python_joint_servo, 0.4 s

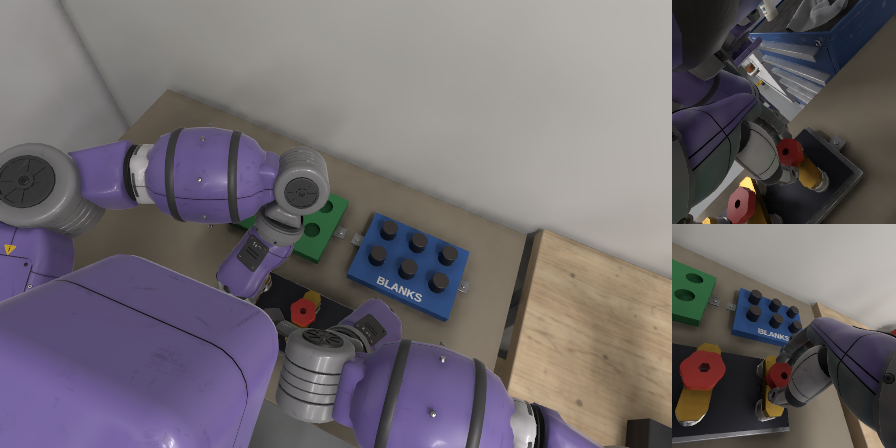R joints 151 36 -99 135 79 -99 121, 424 -93 101, 0 1 -100, 91 -41 0, 35, tips 16 22 125, 24 71 126, 6 72 127, -10 40 66. L joints 141 25 -100 90 135 -112 -128, 422 95 101, -1 0 -100, 96 -28 -1, 36, tips 14 -20 125, 24 -71 126, 6 -70 126, -10 -41 66. Torso joints 331. Camera 262 -84 709, 46 15 -87, 42 -91 7
right.servo_j([2.631, 0.626, -1.728, 2.365, 1.384, -1.722, 2.106])
right.gripper.move(0.035)
right.move_thumb(0.016, 0.022, 0.125)
right.move_index(0.024, 0.071, 0.126)
right.move_middle(0.006, 0.072, 0.127)
right.move_ring(-0.010, 0.040, 0.066)
left.servo_j([2.459, 0.428, -1.753, 1.572, 2.355, -1.954, -2.232])
left.gripper.move(0.036)
left.move_thumb(0.014, -0.020, 0.125)
left.move_index(0.024, -0.071, 0.126)
left.move_middle(0.006, -0.070, 0.126)
left.move_ring(-0.010, -0.041, 0.066)
torso.move(0.331)

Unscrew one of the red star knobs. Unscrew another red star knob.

right.servo_j([2.558, 0.973, -1.681, 2.408, 1.350, -1.203, 1.056])
right.gripper.move(0.018)
right.move_thumb(0.017, 0.049, 0.115)
right.move_index(0.022, 0.059, 0.122)
right.move_middle(0.006, 0.059, 0.120)
right.move_ring(-0.010, 0.040, 0.063)
left.servo_j([2.505, 0.672, -1.807, 1.681, 2.487, -1.536, -1.583])
left.gripper.move(0.019)
left.move_thumb(0.018, -0.046, 0.118)
left.move_index(0.022, -0.057, 0.122)
left.move_middle(0.006, -0.059, 0.121)
left.move_ring(-0.010, -0.041, 0.063)
torso.move(0.329)
